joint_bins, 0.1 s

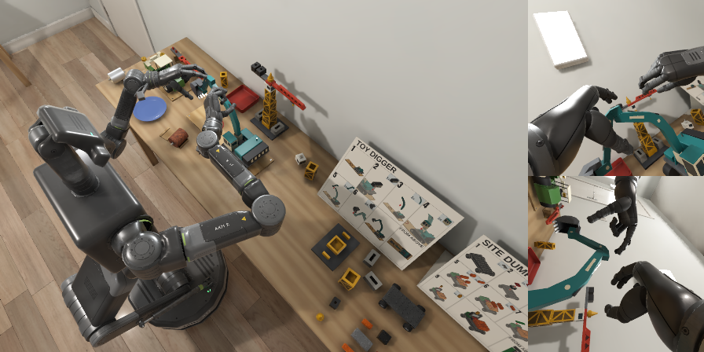R joints 87 23 -88 113 -7 -48 30, 540 99 320, 95 15 -28, -1 90 43, 41, tips 15 19 125, 24 75 126, 7 75 125, -10 40 66, -22 39 60. L joints 21 31 15 123 70 -57 -6, 500 241 306, 59 -54 -60, -61 20 -77, 95, tips 15 8 124, 24 -102 125, 6 -102 125, -10 -41 65, -21 -39 59. Torso joints 256. Base. Camera 115 -568 1138, 33 37 -87, 75 -67 0

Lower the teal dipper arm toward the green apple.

128 128 128 128 128 128 128 108 128 128 128 128 128 128 128 128 128 128 128 128 128 128 128 130 129 125 123 130 132 112 253 128 128 128 128 128 128 128 128 128 128 128 128 128 128 128 128 128 128 128
